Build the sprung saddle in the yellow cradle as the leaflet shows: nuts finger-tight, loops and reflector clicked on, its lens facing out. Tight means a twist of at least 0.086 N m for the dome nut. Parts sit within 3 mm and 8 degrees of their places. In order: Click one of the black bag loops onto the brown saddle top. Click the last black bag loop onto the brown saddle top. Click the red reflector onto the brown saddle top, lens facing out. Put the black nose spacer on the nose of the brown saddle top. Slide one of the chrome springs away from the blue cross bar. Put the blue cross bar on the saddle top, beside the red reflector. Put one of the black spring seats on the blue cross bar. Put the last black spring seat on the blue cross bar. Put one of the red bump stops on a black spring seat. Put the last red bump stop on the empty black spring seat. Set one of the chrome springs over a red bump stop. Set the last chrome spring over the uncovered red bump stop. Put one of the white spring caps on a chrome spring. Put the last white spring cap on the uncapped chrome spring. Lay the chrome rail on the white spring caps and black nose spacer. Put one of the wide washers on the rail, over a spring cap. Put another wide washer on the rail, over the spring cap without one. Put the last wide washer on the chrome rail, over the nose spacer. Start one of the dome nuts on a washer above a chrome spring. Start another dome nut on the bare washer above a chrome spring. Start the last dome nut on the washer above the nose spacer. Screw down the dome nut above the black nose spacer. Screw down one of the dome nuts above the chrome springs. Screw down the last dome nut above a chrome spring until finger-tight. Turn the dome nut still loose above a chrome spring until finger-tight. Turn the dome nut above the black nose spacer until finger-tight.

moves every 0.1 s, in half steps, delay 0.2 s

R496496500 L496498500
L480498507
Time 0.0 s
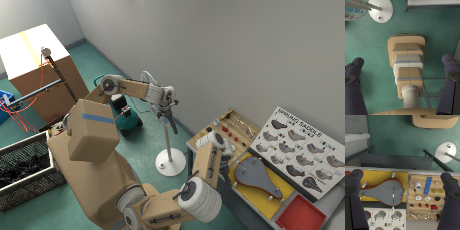C550 R533726346500600500434500575126t500426646i500574647e506646297 L475731425500600500566500425126t500575646i500426647e419657428

L457498519e467480540
L434498533e444468556
L419498540e434472565
L413498542e432484567
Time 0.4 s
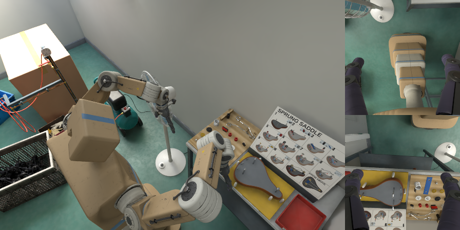C550 R533726346500600500434500575126t500426646i500574647e506646297 L472731427500600500566500425126t500575646i500426647e416655432

L415498542e432490561
L417498542
R498498498 L417498542
L415498542
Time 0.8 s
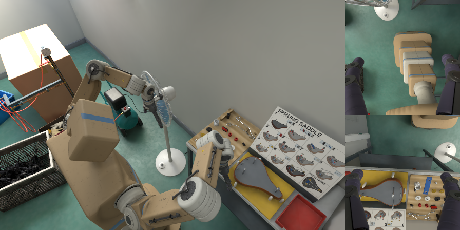C550 R533726346500600500434500575126t500426646i500574647e506646297 L453731437501600500566500425126t500575646i500426647e400651447

L415498542e424488527
L421498540e427488519
L432496533
L453498521
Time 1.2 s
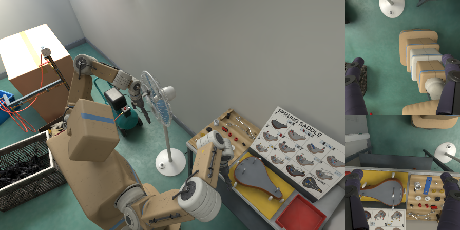C550 R533726346500600500434500575126t500426646i500574647e506646297 L435731446501600500566500425126t500575646i500426647e383649456

L479498510
hold
hold
hold
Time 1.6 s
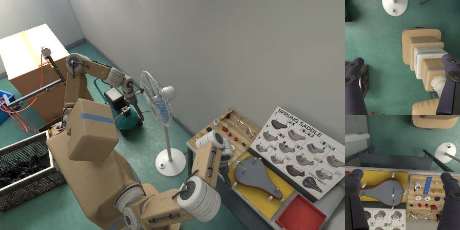C550 R533726346500600500434500575126t500426646i500574647e506646297 L427731450500600500566500425126t500575646i500426647e374649459

hold
hold
L496496498
hold
hold
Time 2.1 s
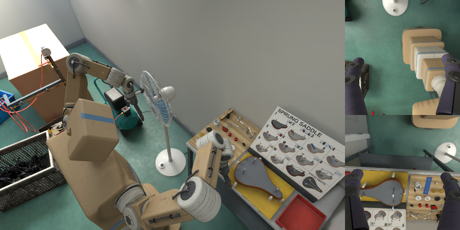C550 R533726346500600500434500575126t500426646i500574647e506646297 L428731450500600500566500425126t500575646i500426647e374649459

hold
R500496500500500498500
R508490503504496494500
R524476506509492483500
R543460511514486473500
R559440516519482461500
